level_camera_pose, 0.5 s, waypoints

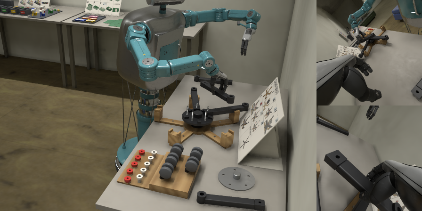R 324 779 1689, 1 100 0, 86 -1 51, 28, tips 15 23 124, 23 66 125, 6 66 125. L 543 701 2112, 0 100 -1, 34 0 94, 54, tips 16 -12 125, 24 -81 126, 6 -81 126. Base. Camera 941, 1 46 89, 100 -2 0
R581695672501600500586499551028t500500500i500500500m500500500 L636675778500600499534500594054t500500500i500500500m500500500 B500500500

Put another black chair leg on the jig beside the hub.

R581694668500600499587500550013t503529490i498485495m499486494 L636675778500600499534500594055i500501500m500501500
